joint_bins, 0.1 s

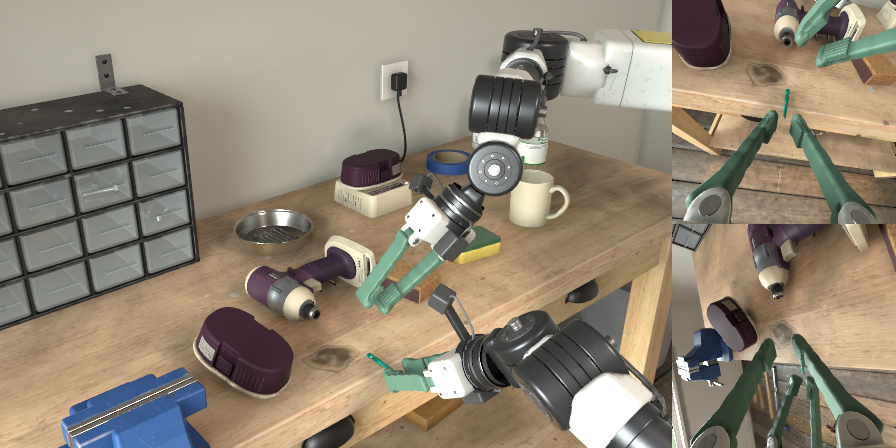R joints 127 3 -90 85 -75 -33 38, 715 40 84, 63 14 -77, -57 -59 -57, 25. L joints 73 37 -39 110 -53 -31 -108, 672 118 9, 58 -57 -58, -70 -72 1, 19. Torso joints 359. Camera 670 934 623, 10 -90 -43, -99 -11 -1

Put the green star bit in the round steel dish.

128 128 128 128 128 128 128 51 129 126 127 125 129 127 126 39 128
